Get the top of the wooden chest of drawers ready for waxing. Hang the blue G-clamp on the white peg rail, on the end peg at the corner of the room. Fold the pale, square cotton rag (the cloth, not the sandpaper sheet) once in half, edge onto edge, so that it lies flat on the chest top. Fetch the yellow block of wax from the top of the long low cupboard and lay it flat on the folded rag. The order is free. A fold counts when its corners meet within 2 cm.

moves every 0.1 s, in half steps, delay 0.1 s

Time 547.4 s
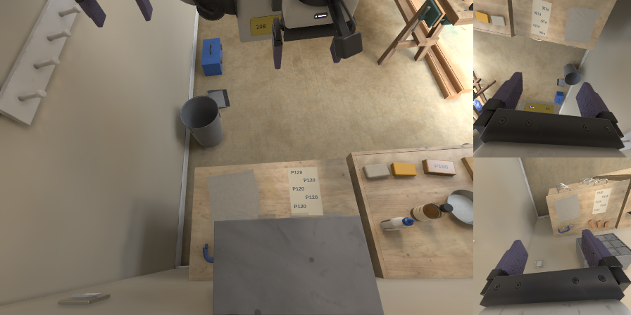C567 R430571357500600500600500502094e401549429 L520580327500600500400500498094e577553382

hold
R500504500 L500504500
R500514500e500514500 L500514500e500514500
R500528500e500530500 L500528500e500530500
R500542500e500542500 L500542500e500542500
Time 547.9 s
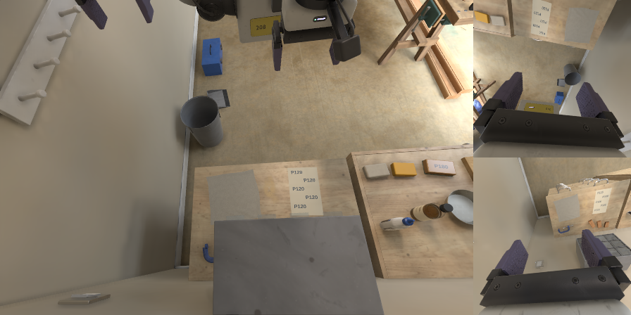C567 R430573357500600500600500502094e400550429 L520582327500600500400500498094e578553382

R500552500e496546500 L500552500e504546498
R500554500e496546500 L500554500e504546498
R500548500e498544500 L500548500e502544500
R500540500e500542500 L500540500e500542500
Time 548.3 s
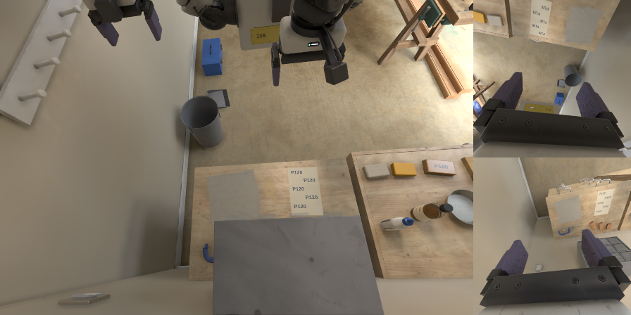C567 R430583357500600500600500502094e400559429 L520593327500600500400500498094e578563382

R500540500e500542500 L500540500e500542500
R500542500e500542500 L500542500e500542500
R500542500e500542500 L500542500e500542500
R500540500e502542500 L500540500e500542500
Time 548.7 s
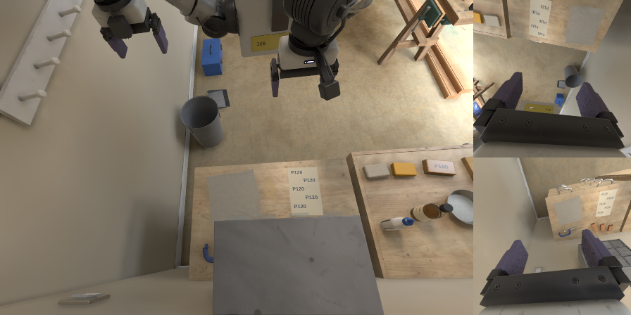C567 R430592357500600500600500502094e400568430 L520601327500600500400500498094e578571382

R500540500e502542500 L500540500e500542502
R500544500e500544500 L500544500e500542500
R500542500e500542500 L500542500e500542500
R500536500e502540500 L500536500e498540502
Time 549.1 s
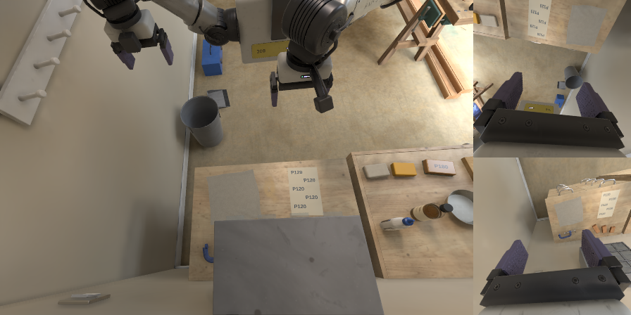C567 R430601357500600500600500502094e400577430 L520610327500600500400500498094e578580382

R500524500e506534499 L500524500e494536503
hold
hold
hold
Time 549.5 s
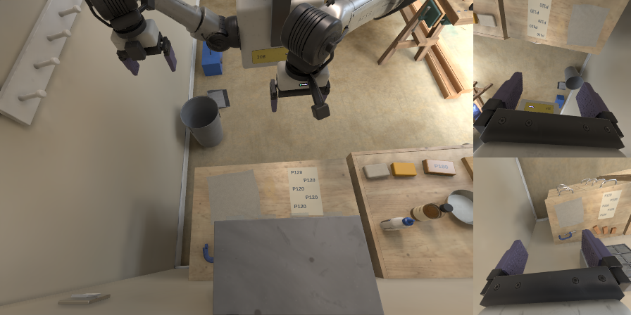C567 R430605357500600500600500502094e401583429 L520614327500600500400500498094e577587382

hold
hold
hold
L500508498500502500500
L499524492502506498500
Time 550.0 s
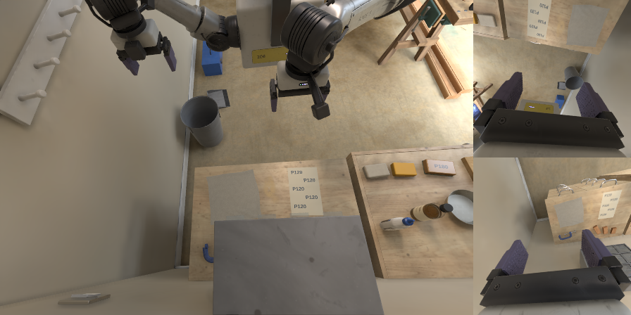C567 R430605357500600500600500502094e400583429 L520614327500600500400500498094e577587382

L498544486502510496500
L496566480503516492500
L493588479503522490500e500546462
L491610477505528489500e501562454
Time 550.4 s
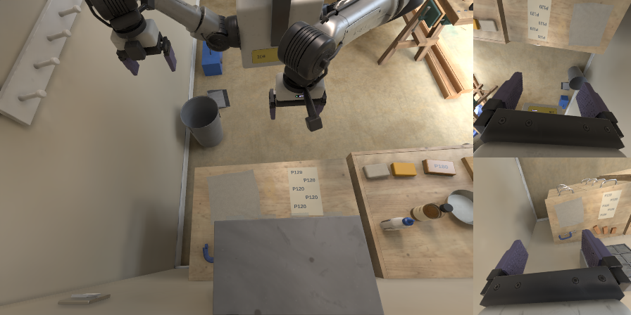C567 R430605357500600500600500502094e400583429 L519622324503600501400503505094e577590379

L490626479505534491500e502572449
L488642483507540491500e500580450
L485652492507544491500e498590450
L480658500507548493500e498600452
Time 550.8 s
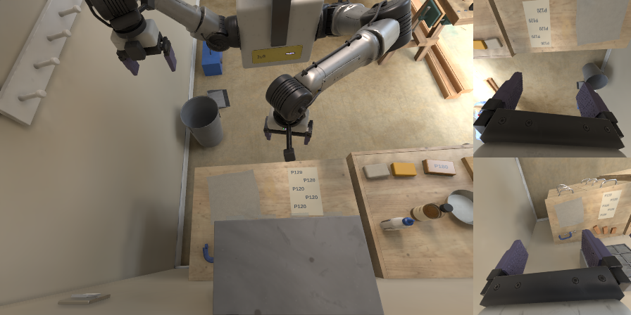C567 R430605357500600500600500502094e401583429 L517648320511599503405509529094e577605369

L475660511505552495500e499608456
L470660520506554499500e498612462
L469656530506554501500e499616470
L466648540505554505500e497616476
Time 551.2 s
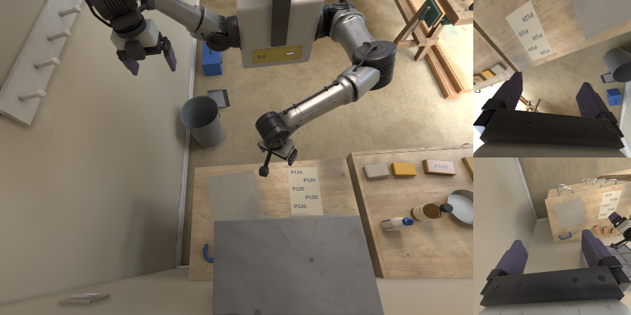C567 R430605357500600500600500502094e401583429 L512681322516599503422510561094e577626359

L463636549503552508500e500610486
L462622553503550510500e499606492
L462606553503546512500e502602500
L466590552503540512500e500592504
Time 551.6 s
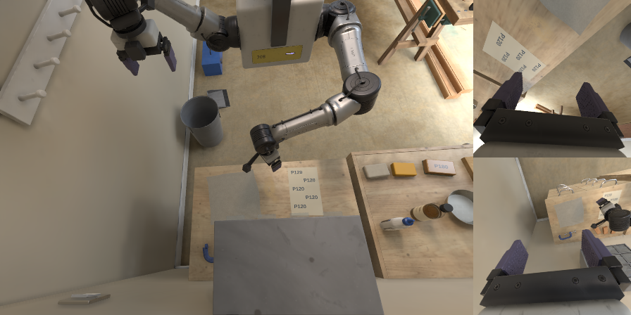C567 R430605357500600500600500502094e401583429 L505709331512599501450505586094e576650356

L470576550501534512500e503580508
L473560543501528512500e501566508
L478544535501522510500e499552508
L485532526501516506500e497536506
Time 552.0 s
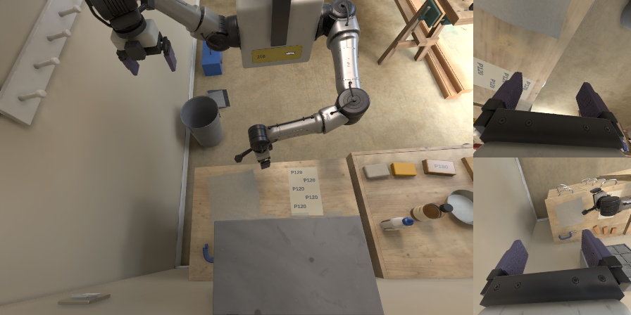C567 R430605357500600500600500502094e400583429 L498725341503600500473501596094e576666357

L490518515498510504500e498520504
Le500510502
hold
L500500500
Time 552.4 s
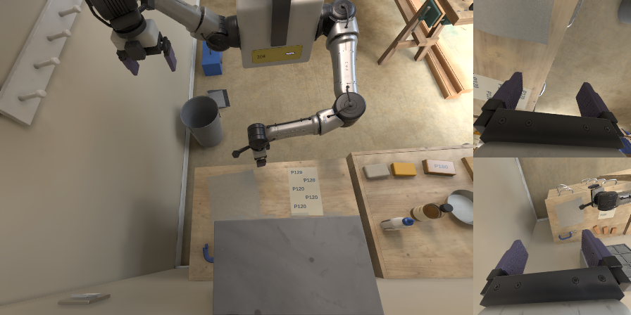C567 R430605357500600500600500502094e401583429 L496730345500600500481500598094e576672358

hold
hold
R498500500
R492500503
R485502508498502500500
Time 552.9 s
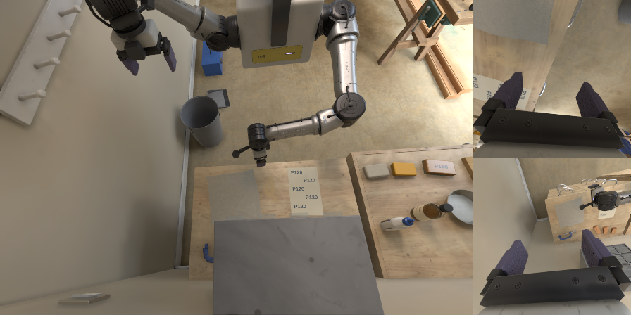C567 R430605357500600500600500502094e400583429 L496730345500600500481500598094e576672358

R475504511498502498500e486506520
R466506516498504498500e483510526
R458508519498504498500e479514531
R450512524498504498500e474520535
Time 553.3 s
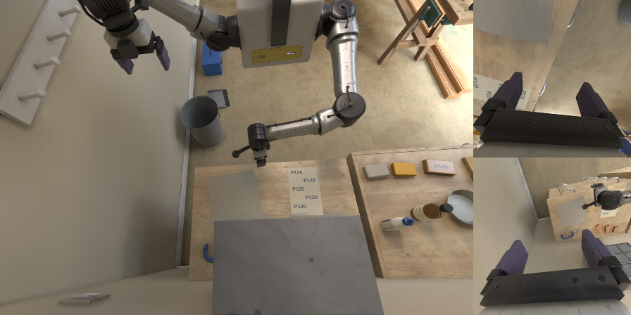C567 R423606361501600498600499499094e397585435 L496730345500600500481500598094e576672358

R445514527496504496500e470524540
R439520531495504495500e467530544
R437528533497504494500e465538544
R437534533497502494500e463544545
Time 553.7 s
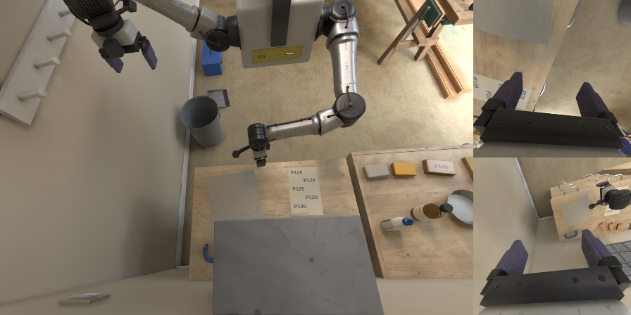C567 R413609366504600496600496497094e392590441 L496730345500600500481500598094e576672358

R437542533497500492500e461550545
R441548533497498492500e461556543
R445558533497496490500e460564539
R455566527497494490500e462570533
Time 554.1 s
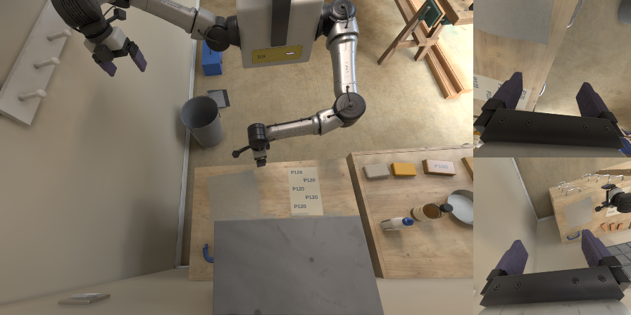C567 R400619373510599493599490497094e384600450 L496730345500600500481500598094e576672358

R462572520497492490500e463574524
R473576513499488490500e464580516
R485578508499484488500e466584506
R498580500497480488500e471582497
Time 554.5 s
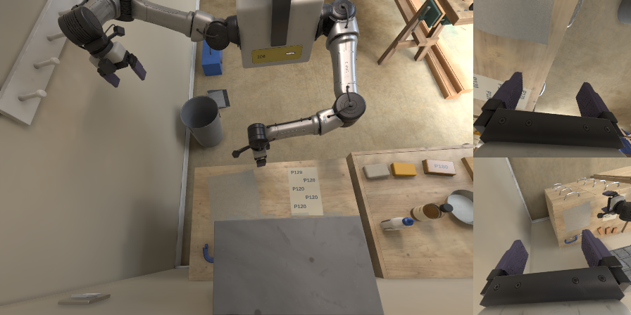C567 R393634377518598492598482505094e375616456 L496730345500600500481500598094e576672358

R511580491497476490500e474584487
R524580481497472492500e479580472
R535584470495468495500e483580456
R537594453494466499500e487578443
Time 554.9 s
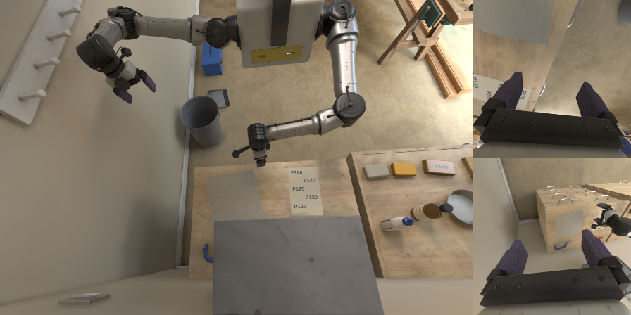C567 R396650374526596494594476523094e370633453 L496730345500600500481500598094e576672358

R537608435494466503500e492574428
R536622425495466509500e499570422
R537626421495466513500e505562419 Le502500500
R542626425496464515500e511556418
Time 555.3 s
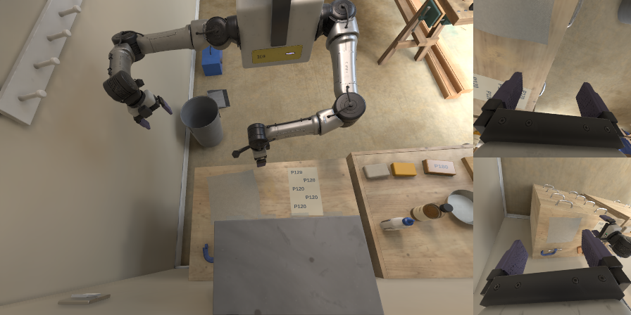C567 R404673361524597496586480546094e368649440 L496730345500600500481500598094e576672358

R552616430494458515500e517546418
R561612439493452513500e521542421
R570600448493448511500e525536423
R576592457495444509500e529528422
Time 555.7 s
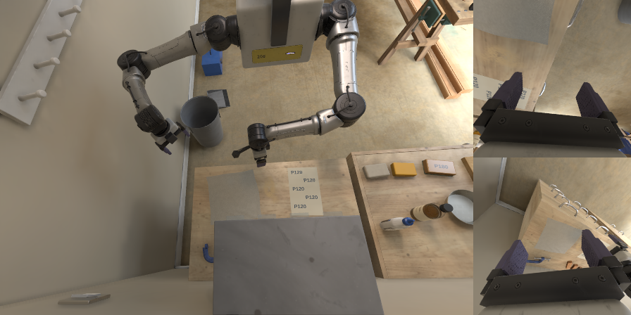C567 R415697347516599499569490572094e372659423 L496730345500600500481500598094e576672358

R576582465495442507500e532522426
R573572469495442507500e531516434
R568566476495444509500e531516440
R562558483495448509500e532510444
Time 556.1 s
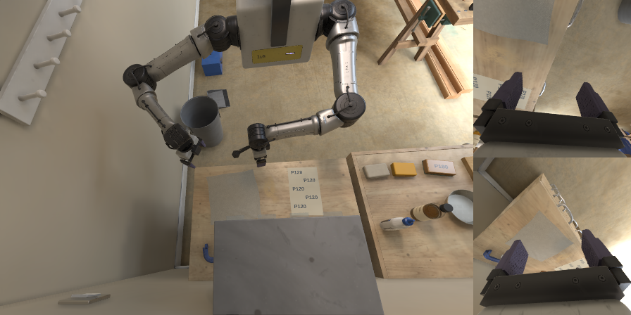C567 R431714340510599501534495594094e378664408 L496730345500600500481500598094e576672358

R557552487497454506500e530502448
R549544488497458506500e527498455
R541538491497462506500e526500461
R536532494497468506500e523504469
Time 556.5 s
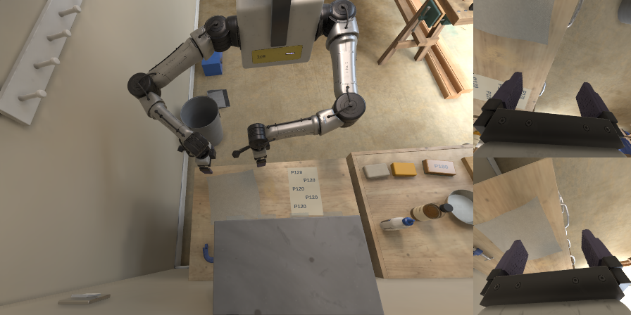C567 R442724337504600501502499600094e384665397 L496730345500600500481500598094e576672358

R528526495497474506500e517500476
R520520498498478504500e514498480
R514512498498484502500
R508506499500490502500
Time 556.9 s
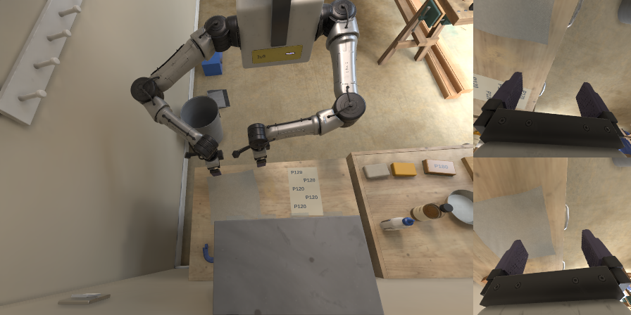C567 R447729336500600500483500599094e389665391 L496730345500600500481500598094e576672358

R504502500
R500502500500500500500
hold
hold
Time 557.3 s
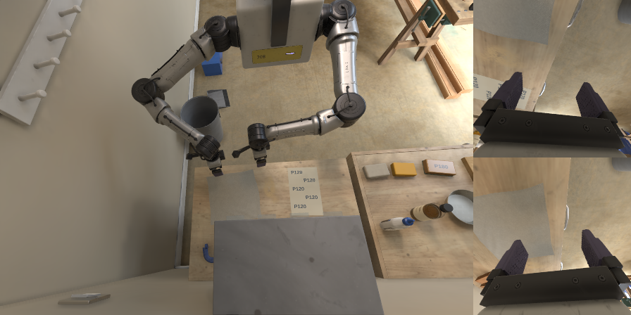C567 R448730336500600500481500598094e389666390 L496730345500600500481500598094e576672358

hold
B505500499
B517500497
B532500494
B545500492
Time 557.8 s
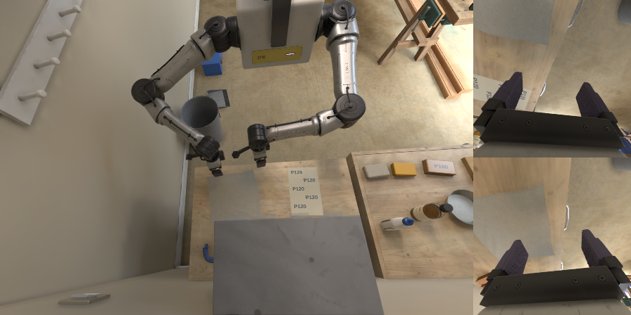C567 R448730335500600500481500598094e389666388 L496730344500600500481500598094e575672356

B555500491
B562501490
B565502488
B564502488
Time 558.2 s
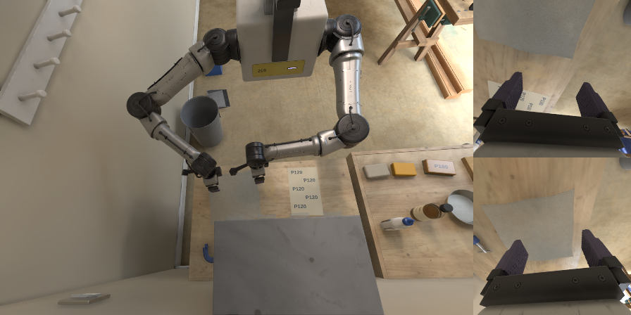C567 R445730315500600500484500599094e388666370 L493730322500600500484500599094e573672333

B560502489
B552502491
B542502493
B529502495
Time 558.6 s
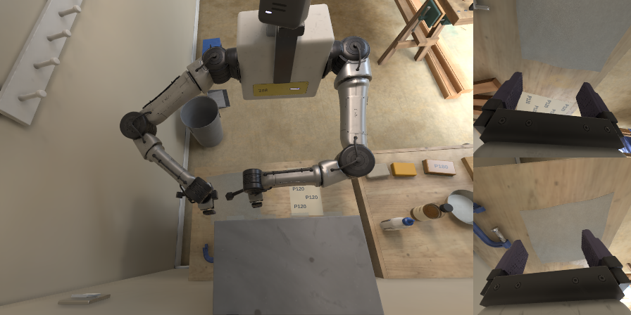C567 R442730291500600500487500599094e386666349 L490730297500600499487501599094e570672306

B514501497
hold
hold
hold
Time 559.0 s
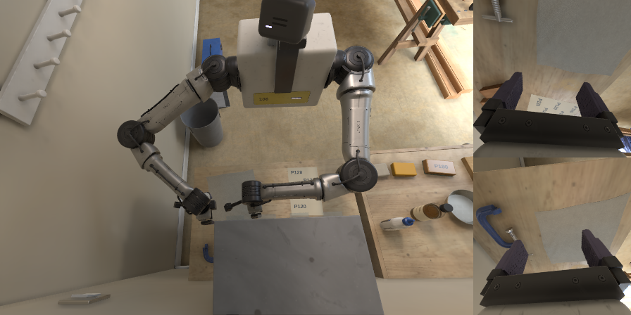C567 R441730285500600500488500599094e386666343 L489730290500600500488500599094e569672298

hold
hold
hold
R501514494500500500460 L502514496500500500460
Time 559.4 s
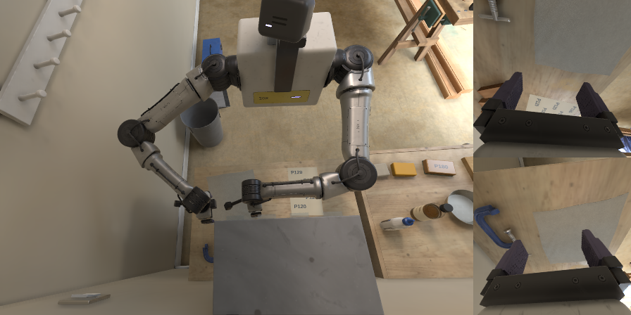C567 R441730285500600500488500599094e386666343 L489730291500600500488500599094e570672298

R500528486500500500460 L503528488500500500460
R502536484500500500460 L502536484500500500460
R502536486500500500460 L502534484
R502534486500500500460 L502534484
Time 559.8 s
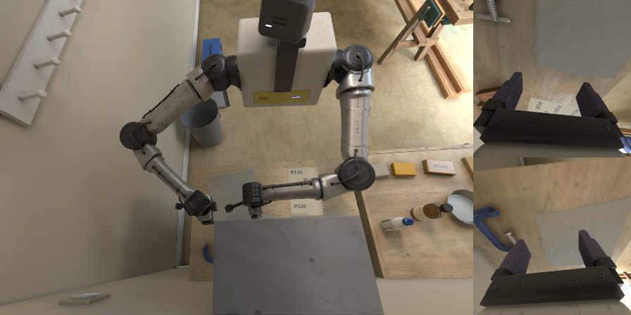C567 R441735283500600500488500599076e388669341 L489735288500600500488500599092e569676299

R502534484500500500460 L502536484500500500460
R502536482500500500464 L502536484500500500460
R500536484 L502534486500500500460
R502534484 L502534486500498500466
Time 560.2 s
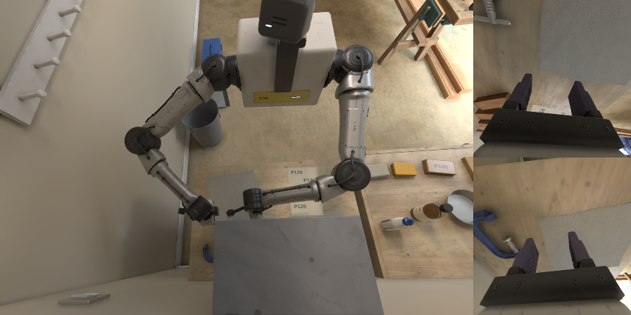C567 R441742280500600500488500599053e390671339 L490742285500600500488500599060e568679300

R502534484 L502534484
R502534484 L502536484
R500534486498498500500 L502536486
R501534490 L501534492
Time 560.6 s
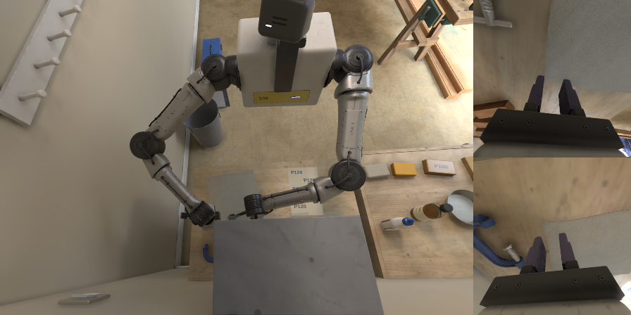C567 R442750276500600500488500599026e394676336 L490750282500600500487500599026e566683302

R501534494 L502534496500500502500
R502532498500500500500 L500534498
R500530500 L502530498e492506503
R498518500 L500516500e496504502
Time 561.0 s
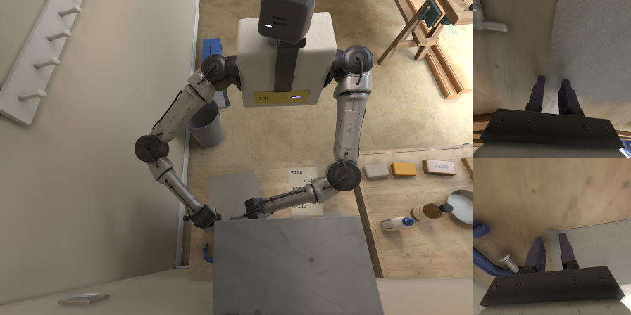C567 R442757275500600500487500599026e396679335 L490757281500600500487500599026e565687303

L500504498e498500500
hold
R500504502
R500504502500500500497 L500504502500500500497
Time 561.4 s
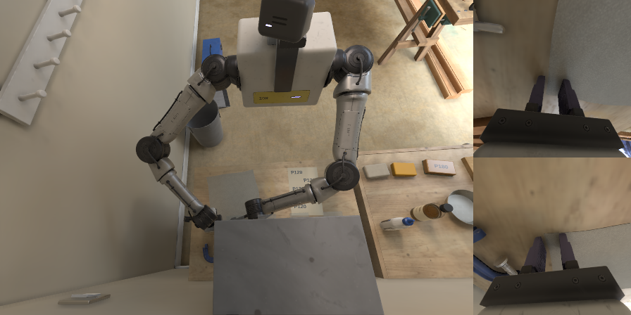C567 R442758274500600500487500599026e396680335 L490758280500600500487500599026e565686303

hold
hold
R500504502500500500497 L500504500500500500497
R500504500500500500497
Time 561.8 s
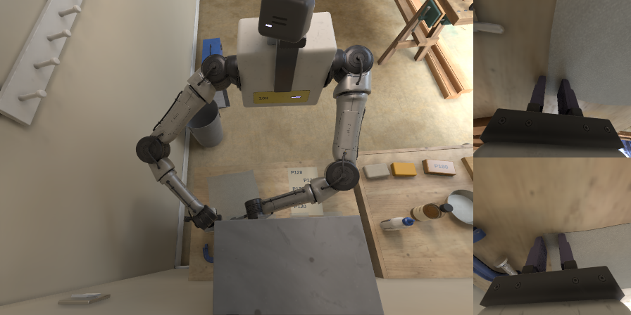C567 R442758275500600500487500599023e396680335 L490758281500600501487499599021e565686303

L500504500498500500497
R502504500500500498497
L502504502500500500497
R500504502500500500497 L502504502500500500500
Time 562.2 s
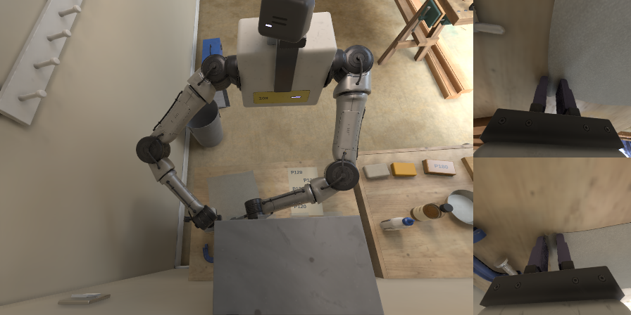C567 R442758274500600500487500599018e397680335 L490758280500600500487500599018e565686303

L502504500500500500497
R500504502500500500497
L502504500500500500497
R502504502498500500497
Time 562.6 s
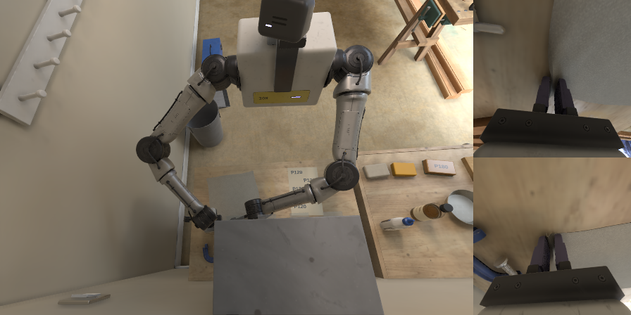C567 R442758275500600501487499599012e397680335 L490758280500600501487499599013e565686303

L500504502498500500497
R502504502500500498497
L502504502500500500497
R500504502500500500497
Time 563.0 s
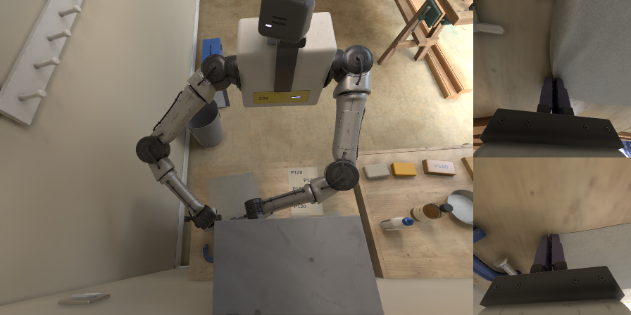C567 R442758274500600500487500599004e396680335 L490758280500600500487500599005e565686303

hold
hold
hold
R499482512498500498500e487484508 L499482512498500500506
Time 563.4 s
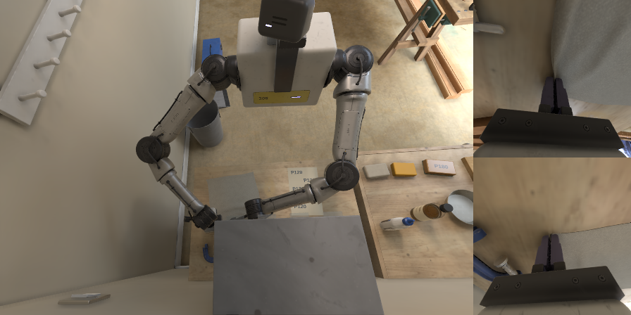C567 R442758274500600500487500599002e396680335 L490758280500600500487500599002e565687303

R497462525496500498506 L499462524496500498500
R494444533494500499500 L496446533494500499500
R494442539494500499500 L494442537492500499500
R496440549488500499500 L494440549488500499500
